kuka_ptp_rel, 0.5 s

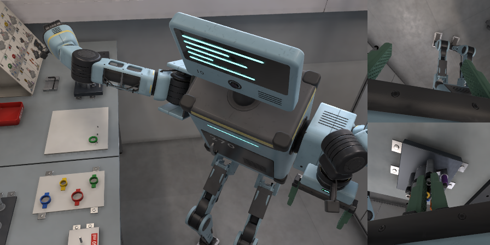R joints 140 58 81 60 65 92 80, 57 -803 89, -15 15 -98, -32 -94 -10, 9. L joints 31 128 30 129 -43 85 -133, 318 292 244, 0 0 -100, 0 -100 0, 110. Torso joints 366. Base. Camera 909 260 951, -65 -38 -66, -53 85 3

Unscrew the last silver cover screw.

R: PTP_REL {A1 -0.05, A2 0.04, A3 -0.01, A4 -0.07, A5 -0.02, A6 0.01, A7 -0.04}
R: GRIP(23.5)
L: PTP_REL {A1 0.06, A2 -0.03, A3 0.00, A4 0.04, A5 0.01, A6 0.02, A7 0.02}
